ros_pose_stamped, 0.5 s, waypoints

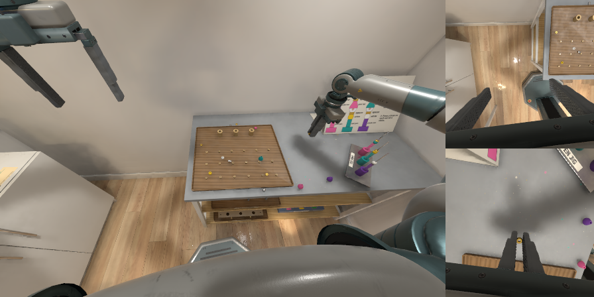R 550 -534 935, 1 0 -100, -99 12 -1, 12. L 504 249 1249, 0 0 -100, 0 -100 0, 128. Base. Camera 129 -15 1458, 61 -11 -79, -18 -98 0
right_pose: {position: {x: 0.5498, y: -0.5344, z: 0.9348}, orientation: {x: -0.663, y: 0.749, z: -0.002, w: 0.003}}
right_gripper: {position: 0.0123}
left_pose: {position: {x: 0.5036, y: 0.2492, z: 1.2492}, orientation: {x: -1.000, y: 0.000, z: 0.001, w: 0.000}}
left_gripper: {position: 0.1280}
base: {forward: 0.0000, left: 0.0000, turn_left: 0.000}

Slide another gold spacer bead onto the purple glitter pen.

right_pose: {position: {x: 0.4056, y: -0.6654, z: 1.0075}, orientation: {x: -0.663, y: 0.749, z: 0.001, w: 0.000}}
right_gripper: {position: 0.0102}
left_pose: {position: {x: 0.5034, y: 0.2489, z: 1.2493}, orientation: {x: -1.000, y: 0.000, z: 0.001, w: 0.000}}
base: {forward: 0.0001, left: -0.0002, turn_left: 0.000}
